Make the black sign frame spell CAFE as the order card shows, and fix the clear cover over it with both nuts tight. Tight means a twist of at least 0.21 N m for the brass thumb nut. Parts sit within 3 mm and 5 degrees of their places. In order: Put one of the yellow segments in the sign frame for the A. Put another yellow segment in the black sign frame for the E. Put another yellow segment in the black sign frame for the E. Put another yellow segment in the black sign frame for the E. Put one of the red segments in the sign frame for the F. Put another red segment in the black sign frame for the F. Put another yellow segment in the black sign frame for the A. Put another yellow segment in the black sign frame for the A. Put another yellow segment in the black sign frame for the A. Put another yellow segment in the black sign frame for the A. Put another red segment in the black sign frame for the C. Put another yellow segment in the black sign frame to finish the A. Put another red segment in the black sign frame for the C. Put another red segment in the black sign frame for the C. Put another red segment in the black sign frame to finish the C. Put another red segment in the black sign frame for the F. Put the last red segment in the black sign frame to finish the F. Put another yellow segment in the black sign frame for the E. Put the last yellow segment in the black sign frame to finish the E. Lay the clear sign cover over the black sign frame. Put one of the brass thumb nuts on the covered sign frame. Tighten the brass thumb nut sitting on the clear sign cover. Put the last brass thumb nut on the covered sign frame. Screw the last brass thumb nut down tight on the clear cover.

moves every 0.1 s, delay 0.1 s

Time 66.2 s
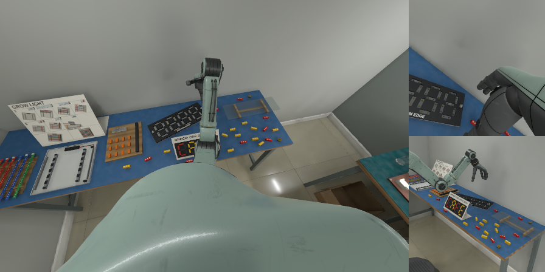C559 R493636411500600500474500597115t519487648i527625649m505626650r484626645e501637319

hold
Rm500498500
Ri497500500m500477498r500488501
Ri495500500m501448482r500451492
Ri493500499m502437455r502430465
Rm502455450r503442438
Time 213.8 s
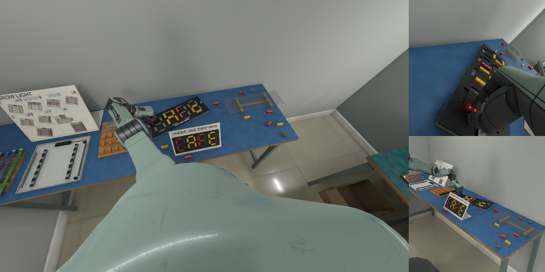C559 R406688402501600500587499549002t520541648i521570650m508553580r487550572e434604321

hold
R500501500
R500502500
hold
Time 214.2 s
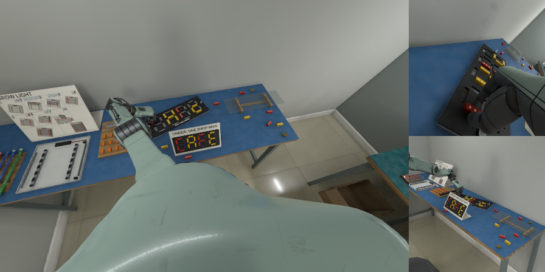C559 R406689402501600500587499549002t520541648i521570650m508553580r487550572e434603322

hold
Rt500504499
Rt500502500i500498500
Rt500499500i500501500
hold
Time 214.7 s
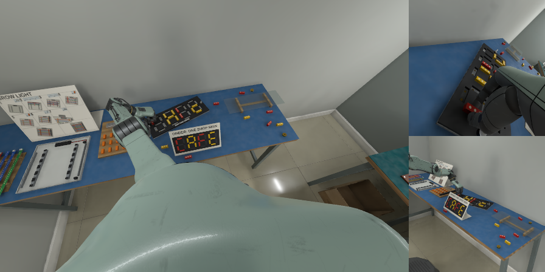C559 R406689402501600500587499549002t519541648i521571650m508553580r487550572e434602322

Rt500499500i500501500
Rt500499500i500501500
Rt500498500i499503500
Rt500496500i499504500
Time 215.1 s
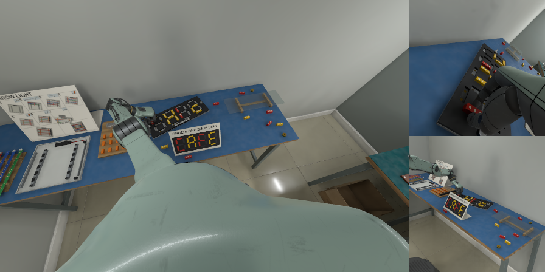C559 R406689402501600500587499549005t519539648i521572650m508553580r487550572e434602322

Ri499504500m500500503r500499503
Ri499503500m500499506r500498505
Rt500499500i500502500m499500506r500499506
Rt500499500m499500506r500499504
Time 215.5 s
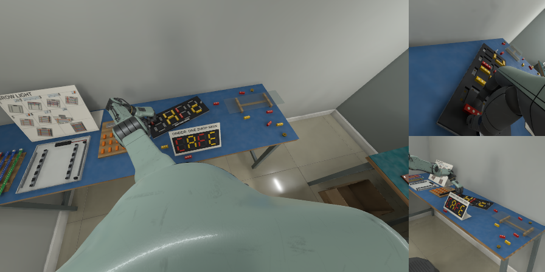C559 R406689402501600500587499549010t519536648i521577650m509552584r487549576e434602322

Rm500500503r500500503
Rm500500503
hold
hold
R500492500
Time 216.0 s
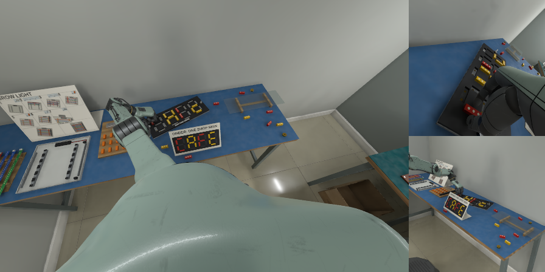C559 R406689402501600500587499549011t519535648i521578650m508552589r487549579e434602322

R500484500
R501482498500497500500
R501482497500494500500
R502483496499491499500
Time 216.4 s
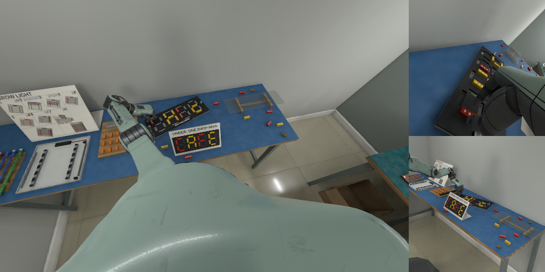C559 R406682402501600500585499552011t519535648i521578650m508552589r487549579e438615317

R503484494499489498500
R504486490499487498500
R505488486499485498500
R506490483499484498500
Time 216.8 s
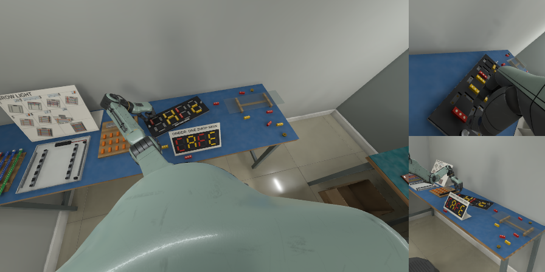C559 R407676399503600499576498564011t519535648i521578650m508552589r487549579e442624312

R507492481499484497500
R508495479499484497500
R508498478499483498500
R508499479499483498500
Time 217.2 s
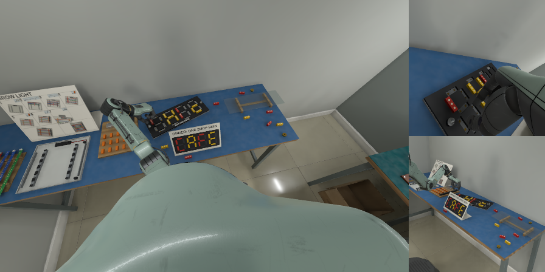C559 R411672391507600499558496581011t519535648i521578650m508552589r487549579e449636302

R508500479499484497500
R508501478499484497500
R508502479498484498500
R508502479498484498500
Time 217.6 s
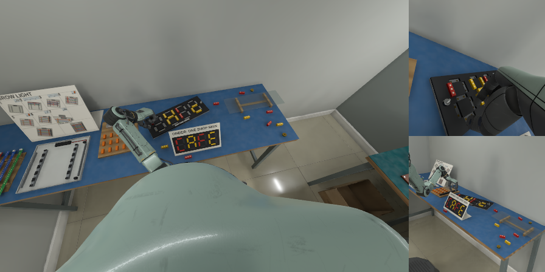C559 R415672380511599501532496595011t519535648i521578650m508552589r487549579e459648290

R509501479499484497500
R508501479499484498500
R508501479498484498500
R508501479498484498500
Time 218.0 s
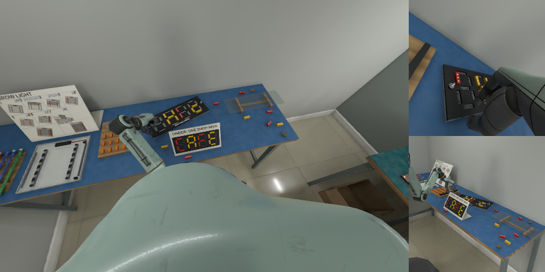C559 R418672371514599502507497600011t519535648i521578650m508552589r487549579e467654282

R508502480499484498500
R510504480499484498500
R514511476499489498500
R518517472499496499500
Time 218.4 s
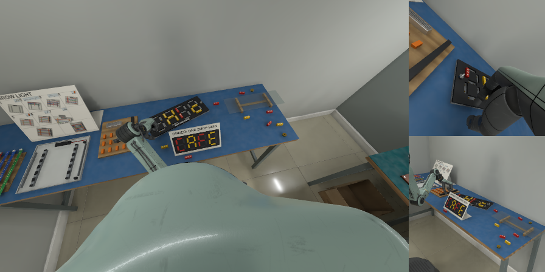C559 R422673362517599505485498599011t519535648i521578650m508552589r487549579e473658275

R518523478499499500500
R517526488
R514525495
R510522500
